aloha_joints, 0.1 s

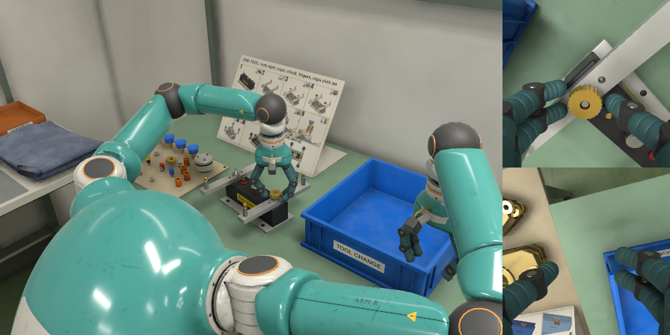R joints 108 111 -53 118 118 -106 -42, 368 -380 183, 0 0 -100, 15 99 0, 51, tips 0 -34 145, 12 34 147, -12 34 147. L joints 119 54 -69 109 -78 94 -151, 453 63 89, 2 -1 -100, -60 80 -2, 34, tips 0 26 145, 12 -26 147, -12 -25 146. Torso joints 381. Camera -286 -602 774, 60 61 -52, 69 -72 -4
[2.082, 0.945, -1.208, 1.900, -1.366, 1.649, -2.635, 0.27, 0.000, 0.026, 0.145, 0.012, -0.026, 0.147, -0.012, -0.025, 0.146, 1.876, 1.944, -0.925, 2.059, 2.058, -1.843, -0.734, 0.40, 0.000, -0.034, 0.145, 0.012, 0.034, 0.147, -0.012, 0.034, 0.147, 0.381]

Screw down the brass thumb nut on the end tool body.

[2.097, 0.944, -1.222, 1.902, -1.361, 1.645, -2.322, 0.27, 0.000, 0.027, 0.145, 0.012, -0.026, 0.146, -0.012, -0.025, 0.146, 1.876, 1.944, -0.925, 2.059, 2.058, -1.843, -0.734, 0.40, 0.000, -0.034, 0.145, 0.012, 0.034, 0.147, -0.012, 0.034, 0.146, 0.381]
